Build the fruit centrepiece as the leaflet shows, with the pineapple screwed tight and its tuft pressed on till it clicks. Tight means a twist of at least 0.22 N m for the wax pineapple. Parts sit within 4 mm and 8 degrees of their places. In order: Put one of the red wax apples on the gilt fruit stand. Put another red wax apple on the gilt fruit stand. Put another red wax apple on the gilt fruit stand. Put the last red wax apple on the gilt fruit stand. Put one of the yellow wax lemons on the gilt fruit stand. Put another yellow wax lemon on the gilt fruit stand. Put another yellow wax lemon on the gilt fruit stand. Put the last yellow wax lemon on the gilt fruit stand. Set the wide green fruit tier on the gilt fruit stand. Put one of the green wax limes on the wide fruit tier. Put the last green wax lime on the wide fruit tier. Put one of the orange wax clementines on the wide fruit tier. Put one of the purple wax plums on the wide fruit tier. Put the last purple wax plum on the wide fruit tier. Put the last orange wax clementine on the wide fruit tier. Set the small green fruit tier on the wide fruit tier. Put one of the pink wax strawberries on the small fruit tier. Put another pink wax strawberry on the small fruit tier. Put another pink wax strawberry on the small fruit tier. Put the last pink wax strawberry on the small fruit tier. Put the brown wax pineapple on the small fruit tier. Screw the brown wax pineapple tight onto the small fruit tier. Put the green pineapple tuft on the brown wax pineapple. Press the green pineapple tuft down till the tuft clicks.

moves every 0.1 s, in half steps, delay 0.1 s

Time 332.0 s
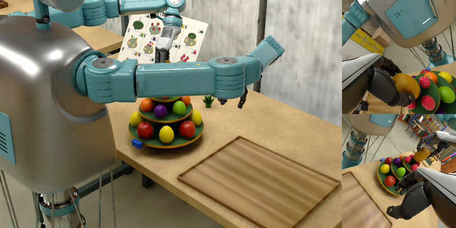C530 R545705612499600500415499552042t515518624i521575626m504575625e532649543 L491691648501600499528501596059t519491625i521416626m504417626e432647668

Lt497506500
Lt499500500
hold
Lt499499500
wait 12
L502500500500470500500
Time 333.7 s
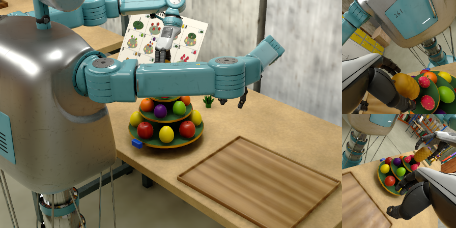C530 R545705612499600500415499552042t515518624i521575626m504575625e532649543 L491691648500600500528500596076t515499625i521408625m504408626e432647668

L502500500500442500500
L498500502500430500500e436498574
L498498500500432500500
L500498498498456500500
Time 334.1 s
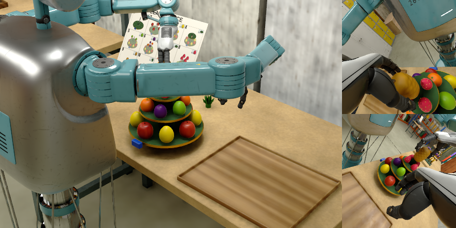C530 R545705612499600500415499552042t515518624i521575626m504575625e532649543 L491691649500600501496499600076t515499625i521408625m504408626e424647678

hold
hold
hold
hold
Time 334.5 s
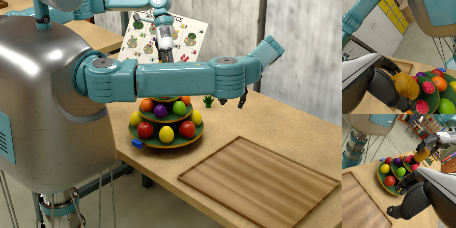C530 R545705612499600500415499552042t515518624i521575626m504575625e532649543 L491691648500600500477500597076t515499625i521408625m504408626e420647682

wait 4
Li500502500m500502500
Lt500497500i500505500m500504500
hold
Lt500497500i500505500m500505500
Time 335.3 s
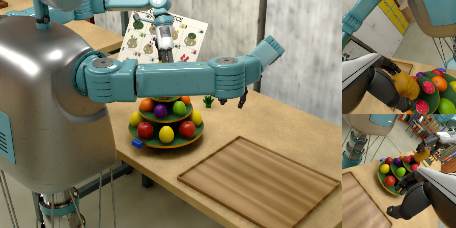C530 R545705612499600500415499552042t515518624i521575626m504575625e532649543 L491691648500600500477500597074t515499625i521410625m504410626e419647683

Lt500497500i500505500m500505500
Lt500497500i500505500m500505500
Lt500497500i500505500m500505500
Lt500497500i500505500m500506500
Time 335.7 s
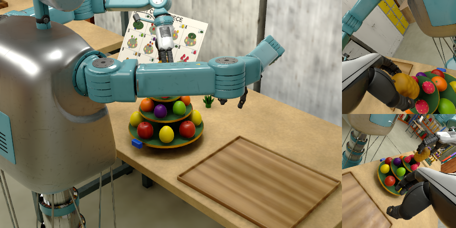C530 R545705612499600500415499552042t515518624i521575626m504575625e532649543 L491691648500600500477500597063t515495625i521417625m504416626e419647683

Lt500497500i500505500m500506500
Lt500497500i500505500m500506500
Lt500496500i500505500m500506500
Lt500496500i500505500m500506500
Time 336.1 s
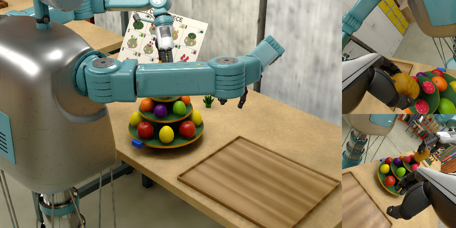C530 R545705612499600500415499552042t515518624i521575626m504575625e532649543 L491691648500600500477500597054t515492625i521422625m504422626e419647683

Lt500496500i501500500m500501499
Lt500495500i500499500
Lt500495500
Lt500495500
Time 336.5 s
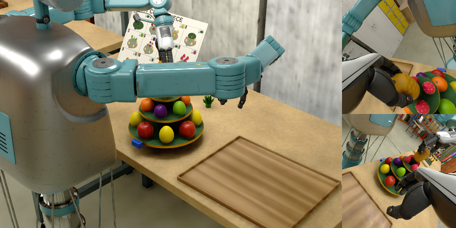C530 R545705612499600500415499552042t515518624i521575626m504575625e532649543 L491691648500600500477500597048t515487625i521423626m504424625e420647682

Lt500497499i500504499m500503499
Lt500493499i500508499m500505499
Lt501488498i500511498m500506498
L500500500500506500500i500509499m500506499
L500500500500514500500t501487498i499510499m500506499
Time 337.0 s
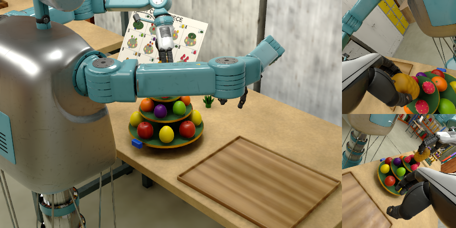C530 R545705612499600500415499552042t515518624i521575626m504575625e532649543 L491691648500600500477500597045t515485624i521424625m504425625e419647683

L500500500500520500500
L498500500502522500500t499487498
L498500500502516500500t497487498
hold
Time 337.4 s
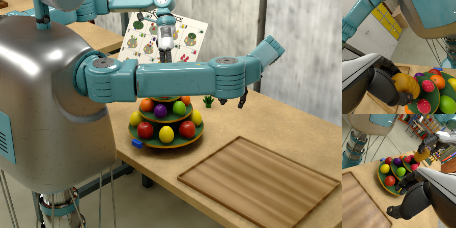C530 R545706612499600500415499552042t515518624i521575626m504575625e532649543 L491691648500600500491500600045t519485624i520424626m503426625e423648679

hold
L498500500500502500500t494487498i501510498
hold
hold
hold
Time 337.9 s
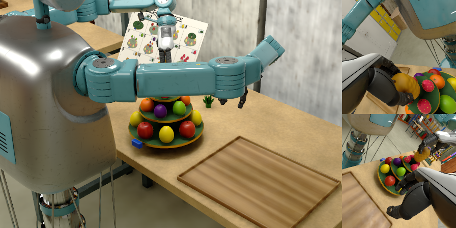C530 R545705612499600500415499552042t515518624i521575626m504575625e532649543 L491691648500600500491500600045t518485624i520424625m503426625e423648679

Lt493487498
hold
hold
hold
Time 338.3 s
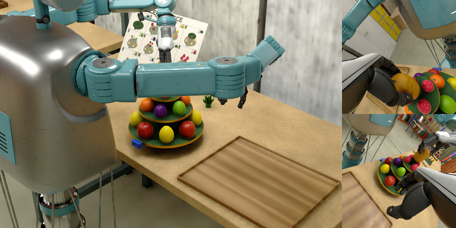C530 R545705612499600500415499552042t515518624i521575626m504575625e532649543 L491691648500600500491500600045t517485624i521425625m503426625e423648679

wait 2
L500500502500510500500t493487498
L498500502500518500500
L498500500500520500500
L500500500500520500500
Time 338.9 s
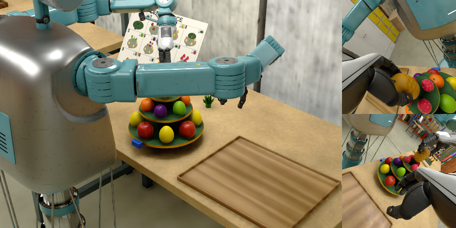C530 R545705612499600500415499552042t515518624i521575626m504575625e532649543 L491691648500600500496500600045t516485624i521424625m503426625e424648678

L500500500500514500500
hold
hold
hold
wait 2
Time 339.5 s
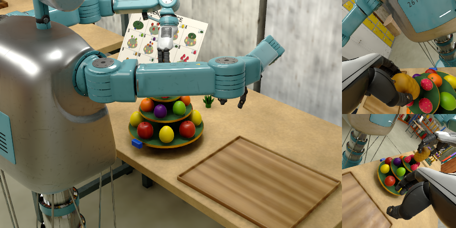C530 R545705612499600500415499552042t515518624i521575626m504575625e532649543 L491691648500600499505501600046t517486624i521424625m503426625e426648675

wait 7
Lt494489498i501508499m501504499
Lt497495500i500503500m501502500
Lt500501500i500499500m500499500
Lt500501500
Lt500502500i500498500m500498500
Lt499502500i500498500m500498500
Lt499504500i500495500m500495500
Lt499509500i500490500m500488500
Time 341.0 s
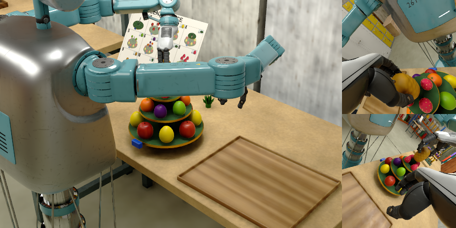C530 R545705612499600500415499552042t515518624i521575626m504575625e532649543 L491691648500600500506500600051t517488625i521422625m503423625e427648675

Lt499511500i500487500m501485500
Lt499508500
hold
hold
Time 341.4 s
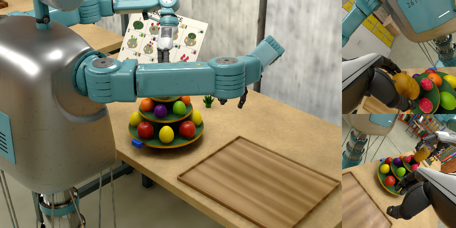C530 R545705612499600500415499552042t515518624i521575626m504575625e532649543 L491691648500600500506500600075t516499625i521409626m504409625e427648675

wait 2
L500484500
L500468500
L502458502502494500500
L502456502500484500500e489470509
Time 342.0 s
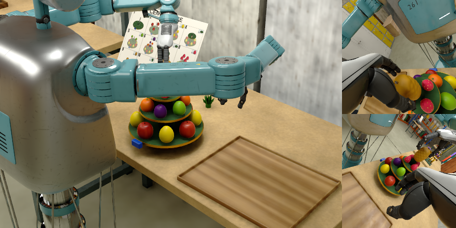C530 R545705612499600500415499552042t515518624i521575626m504575625e532649543 L491687648500600500505500600076t515499625i521408625m504408625e427645675

L500458502500474500500
L500462500500468500500
L502466500500464500500
L504468502500462500500
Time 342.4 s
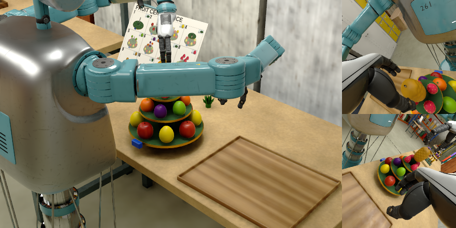C530 R545705612499600500415499552042t515518624i521575626m504575625e532649543 L491679649500600500489500599076t515499625i521408625m504408625e423641678

L505472508498462500500
L509476515498464498500
Re500500500 L514482521500464498500e481480513
L518488525500464500500e481480509
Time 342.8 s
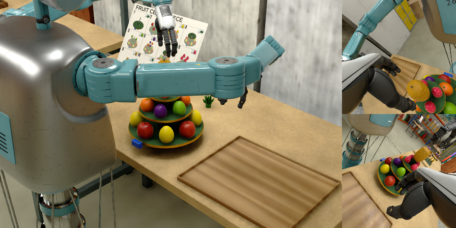C530 R545705612499600500415499552042t515518624i521575626m504575625e532649543 L493673651501600500459500591076t515499625i521408625m504408625e417636683

L518496527500464500500
L518502529500464500500
L518506529500464500500
L520506530500462500500
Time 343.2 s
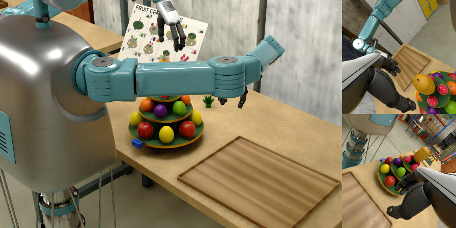C530 R545705612499600500415499552042t515518624i521575626m504575625e532648543 L497672656500600500439500579076t515499625i521408625m504408625e415634684

L518508525500462500500
L518508525500464498500
L520506528500464498500e492486501
L520506528500464500500
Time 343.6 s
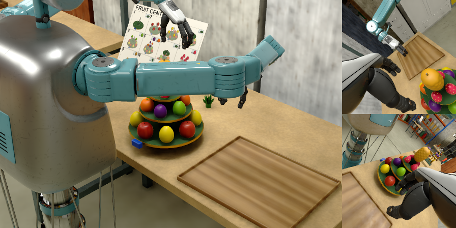C530 R545705612499600500415499552042t515518624i521575626m504575625e532648543 L501674661500600500420500560076t515499625i521408625m504408625e413633686

L520508526500464500500
L520506526502464500500
L516508527502464500500
L516508527500462498500
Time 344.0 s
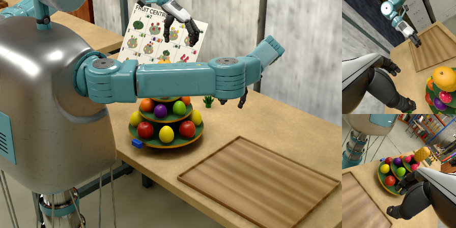C530 R545705612499600500415500552042t515518624i521575626m504575625e532649543 L505675668500600500406500533076t515499625i521408625m504408625e413630685

L518510527500462498500
L518508527500464500500e509480487
L518506525500464500500
L518506525500464500500
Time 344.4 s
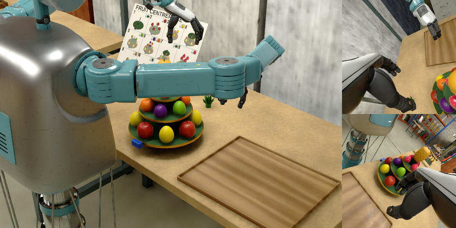C530 R545705612499600500415500552042t515518624i521575626m504575625e532649543 L509677674500600500400500507076t515499625i521408625m504408625e414626682

L518506527502462500500
L520506528502464500500
L520508526500464500500
L516506521500468500500
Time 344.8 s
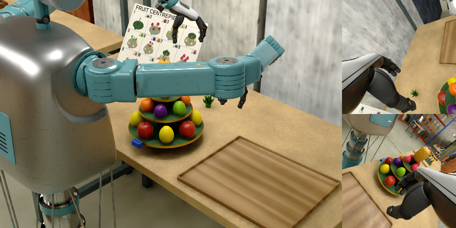C530 R545705612499600500415500552042t515518624i521575626m504575625e532649543 L513678679500600500401500483076t515499625i521408625m504408625e417625679

L511504513502480498500
hold
L500500500
hold
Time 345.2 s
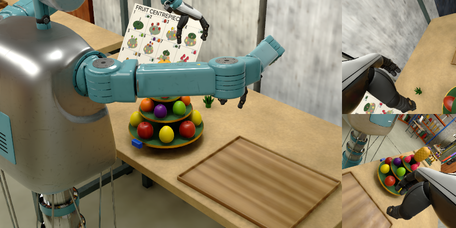C530 R545705612499600500415500552042t515518624i521575626m504575625e532649543 L515679681500600501405500468076t515499625i521408625m504408625e419625677

hold
L498500502 B500500499
L496500504 B500500498
L493500508500498502500 B500500496
L491500509 B500500494
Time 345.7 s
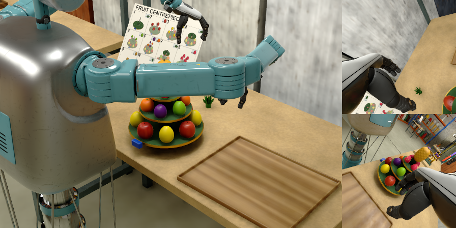C530 R545705612499600500415499552042t515518624i521575626m504575625e532649543 L515679682500600501405501468076t515499625i521408625m504408625e419625677

L489500511500496500500 B500500493
L487500513 B500500492
L483502517500496500500e485490509 B500500490
L481502519498494500500e483488509 B500500488
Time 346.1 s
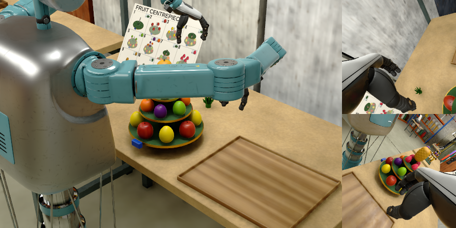C530 R545705609499600500416499554042t515518624i521575626m504575625e531649540 L515679682500600501405500468076t515499625i521408625m504408625e419624678

L481500519498494500500 B500500487
L478500522500494500500 B500500485
L476500524500494500500 B500500484
L474498526500492500500 B500500483
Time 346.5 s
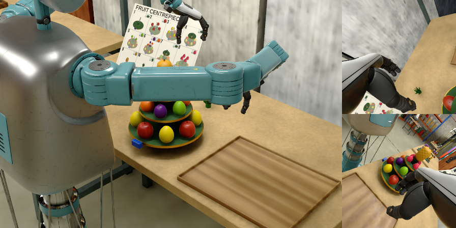C530 R547705603499600500418499557042t515518624i521575626m504575625e530649535 L515679682500600500405500468076t515499625i521408625m504408625e420622680

L472498528500492500500 B500500482
L470500530500492500500 B500500481
L468502532500492502500 B500500480
L466500532500492502500 B500500479
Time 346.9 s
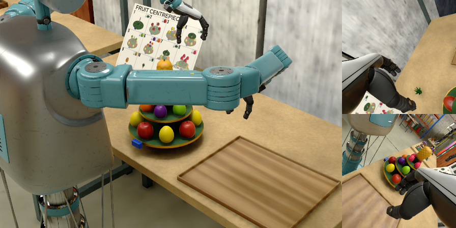C530 R548705594499600500422499562042t515518624i521575626m504575625e527649526 L515679682500600500405500468076t515499625i521408625m504408625e420620684

L465500534500492500500e469484516 B500500478
L465500534500490500500e469484514 B500500477
L463500535500490500500 B500500477
L463500535500490500500 B500500476
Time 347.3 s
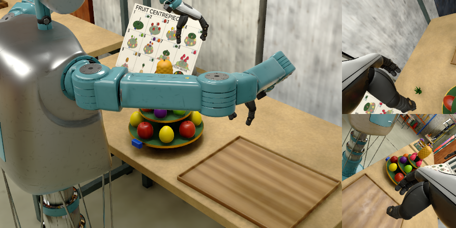C530 R549706585499600500426499568042t515518624i521575626m504575625e523649518 L515679682500600500405500468076t515499625i521408625m504408625e421618687

L463498537500490500500 B500500476
L463500537500490500500 B500500476
L461500537500490502500 B500500476
L461500537500490502500e467490516 B500500475
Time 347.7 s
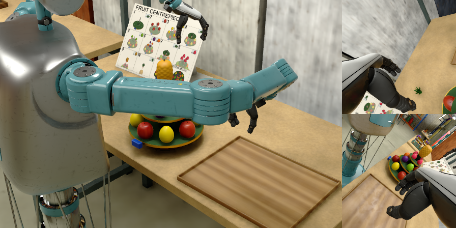C530 R549705574500600500431499573042t515518624i521575626m504575625e518649510 L515679682500600500405500468076t515499625i521408625m504408625e422617691

L463500537500490500500 B500500475
L463500537500490500500 B500500476
L463500535500490500500 B500500476
L463500535500490500500 B500500476
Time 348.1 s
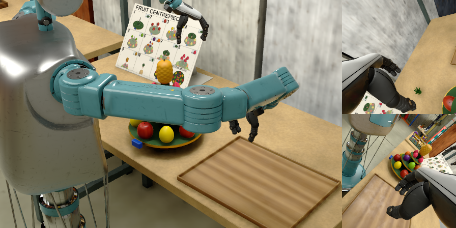C530 R548705563500600500437499578042t515518624i521575626m504575625e513649502 L515679682500600500405500468076t515499625i521408625m504408625e423616694

L463500535502490500500 B500500477
L465500536500490502500e467494514 B500500478
L465500534500492502500 B500500478
L468500532500492500500 B500500479
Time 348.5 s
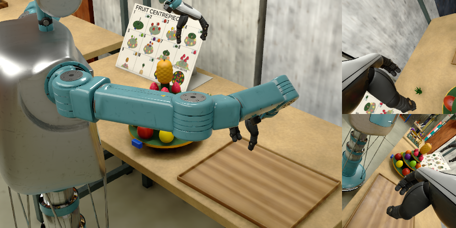C530 R547705555500600500442499581042t515518624i521575626m504575625e509649496 L515679682500600500405500468076t515499625i521408625m504408625e423615696

L470500530500492500500 B500500480
L470500528500492500500 B500500481
L472500528500492500500 B500500482
L474500526500492500500 B500500483
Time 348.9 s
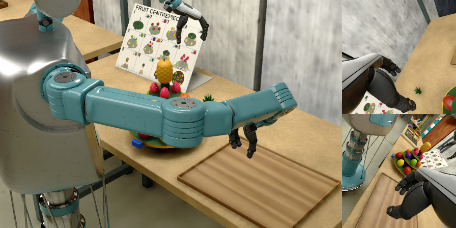C530 R545705545500600500448499585042t515518624i521575626m504575625e502649488 L515679682500600500405500468076t515499625i521408625m504408625e424616699

L476500524500494502500 B500500484
L478500522500494502500 B500500486
L480502521500494500500e481498507 B500500487
L483500517 B500500489
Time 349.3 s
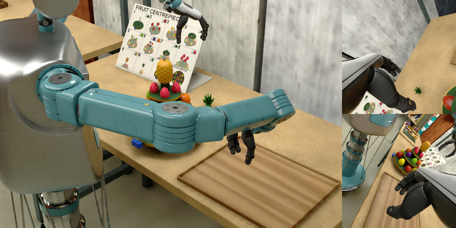C530 R544705539500600500451499587042t515518624i521575626m504575625e499649485 L515679682500600500405500468076t515499625i521408625m504408625e425617700

L485498515500496500500 B500500490
L487500513 B500500491
L489502511500496500500 B500500493
L491500507 B500500495
